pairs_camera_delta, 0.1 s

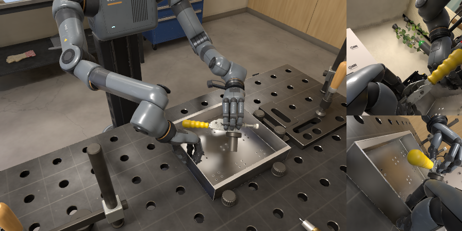R 45 139 816, 16 88 44, 87 -34 36, 0, tips 17 40 123, 24 53 125, 6 54 125, -13 54 121. L 177 32 827, -7 100 -6, 17 7 98, 7, tips 16 -38 122, 25 -58 125, 6 -64 123, -14 -61 120. Camera 691, 0 -74 -67

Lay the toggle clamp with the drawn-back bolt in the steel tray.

R: position x=-1 y=+0 z=-1 rotation rx=-0.1 ry=+0.2 rz=+0.2 thumb thumb_x=+7 thumb_y=+35 thumb_z=-19 index index_x=-2 index_y=-24 index_z=-12 middle middle_x=+0 middle_y=-9 middle_z=-5 ring ring_x=+1 ring_y=-7 ring_z=-3 | L: position x=+1 y=+19 z=+13 rotation rx=-1.5 ry=-0.6 rz=-0.8 grip=-7 thumb thumb_x=+6 thumb_y=-32 thumb_z=-17 index index_x=-2 index_y=+22 index_z=-10 middle middle_x=+0 middle_y=+6 middle_z=-2 ring ring_x=+0 ring_y=+4 ring_z=-1
